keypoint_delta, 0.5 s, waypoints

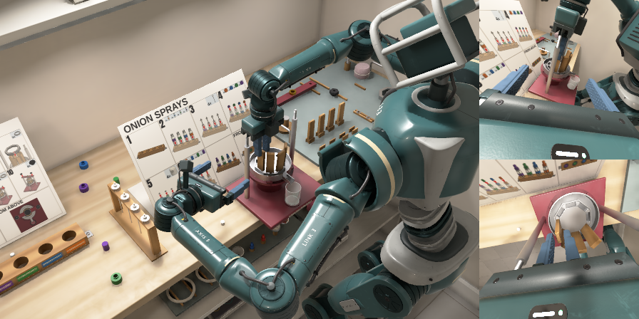R 35 885 1024, -2 100 2, 75 0 66, 19. L -59 854 893, 57 21 79, 81 0 -58, 109. Base. Camera 1057, -2 67 74, 100 3 0

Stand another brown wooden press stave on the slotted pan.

R500470499498500497504500503 L500500500
